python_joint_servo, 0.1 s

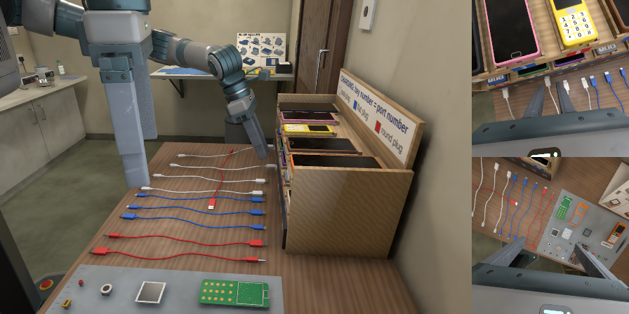R joints -37 124 33 126 -73 67 -127, 465 -355 253, 0 0 -100, 0 -100 0, 128. L joints 71 15 -82 84 54 -74 48, 729 -24 72, 38 -15 -91, -38 -93 0, 30. Torso joints 755. Camera 524 -717 416, 16 88 -45, 98 -18 0
right.servo_j([-0.648, 2.164, 0.567, 2.206, -1.277, 1.170, -2.219])
right.gripper.move(0.128)
left.servo_j([1.239, 0.257, -1.433, 1.464, 0.937, -1.291, 0.836])
left.gripper.move(0.030)
torso.move(0.755)

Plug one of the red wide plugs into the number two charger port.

left.servo_j([1.259, 0.296, -1.433, 1.540, 1.011, -1.256, 0.651])
